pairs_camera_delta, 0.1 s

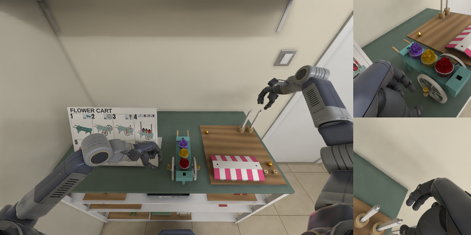R 471 -70 668, 0 75 66, 1 -66 75, 34, tips 15 22 124, 24 71 125, 6 71 125, -10 40 66, -22 39 59. L -81 185 505, 36 80 47, -43 60 -68, 14, tips 15 -26 124, 15 -68 126, 7 -44 74, -10 -40 66, -22 -40 59. Base. Head 0 41. Camera 610, 0 -75 -66

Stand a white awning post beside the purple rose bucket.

R: position x=+0 y=+2 z=+1 grip=-1 thumb thumb_x=+0 thumb_y=+1 thumb_z=+0 index index_x=+0 index_y=+0 index_z=+0 middle middle_x=+0 middle_y=-1 middle_z=+0 ring ring_x=+0 ring_y=+0 ring_z=+0 little little_x=+0 little_y=+0 little_z=+0 | L: position x=+0 y=+0 z=+0 grip=+1 thumb thumb_x=+0 thumb_y=+0 thumb_z=+0 index index_x=+0 index_y=+0 index_z=+0 middle middle_x=-1 middle_y=+0 middle_z=+0 ring ring_x=+0 ring_y=+0 ring_z=+0 little little_x=+0 little_y=+0 little_z=+0 | base forward=+0 left=+0 turn_left=+0.0
